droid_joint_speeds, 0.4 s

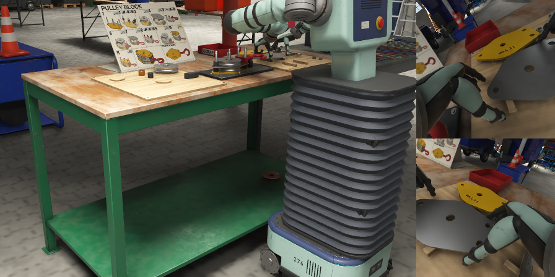R joints 34 57 -23 96 97 -62 37, 538 -237 878, -12 51 -85, 97 23 0, 59, tips 13 -10 103, 13 85 105, 5 36 62. L joints 80 21 -77 97 63 -99 144, 501 -84 879, 7 -29 -95, -97 -23 0, 48, tips 12 2 104, 13 -80 105, 5 -37 62. Torso joints 231. Base. Camera -866 1477 1248, 70 -62 -35, -66 -75 1

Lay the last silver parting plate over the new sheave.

[-0.02, -0.02, 0.00, -0.02, -0.02, 0.02, -0.04, 0.25, 0.000, 0.000, 0.000, 0.000, 0.003, 0.000, 0.000, 0.000, 0.000, 0.00, -0.01, -0.04, -0.02, -0.02, 0.04, 0.02, 0.41, 0.000, 0.000, 0.000, 0.000, 0.000, 0.000, 0.000, 0.000, 0.000, 0.000, 0.000, 0.000, 0.000]
